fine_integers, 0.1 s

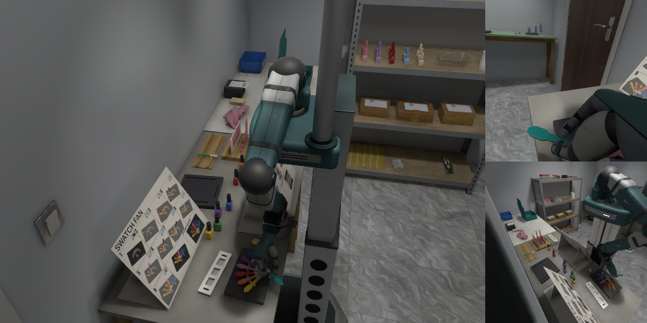R 52 262 74, -41 37 -83, 68 74 -1, 0, tips 15 37 124, 16 56 125, 7 45 63. Base. Camera -74 1110 1193, 20 -77 -60, -97 -23 -3
5243,26210,7437,-9400,-23991,-2774,0,1526,3680,12381,1608,5636,12473,656,4507,6303,0,0,0

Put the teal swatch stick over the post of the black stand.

5660,26035,7220,-9514,-24036,-2851,0,1641,4996,11946,1784,4345,11998,649,4449,6355,-2,-1,1
